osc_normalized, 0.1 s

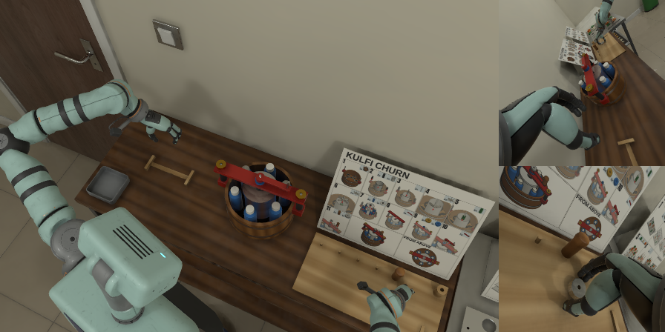R 544 -462 23, 0 0 -100, 92 -38 0, 44, tips 13 11 104, 18 68 106, 3 68 106. L 451 299 294, 0 0 -100, -58 82 0, 42, tips 13 -12 104, 18 -67 105, 3 -66 105. Base. Camera 64 -359 1352, 38 33 -86, 61 -79 -4

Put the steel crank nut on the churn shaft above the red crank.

[0.000, 0.000, 0.000, 0.000, 0.000, 0.000, 0.14, 0.000, 0.017, 0.000, 0.000, -0.015, 0.000, 0.000, -0.018, 0.000, 0.000, 0.000, 0.000, 0.000, 0.000, 0.000, -0.03, 0.000, 0.000, 0.000, 0.000, 0.000, 0.000, 0.000, 0.000, 0.000, 0.000, 0.000, 0.000]
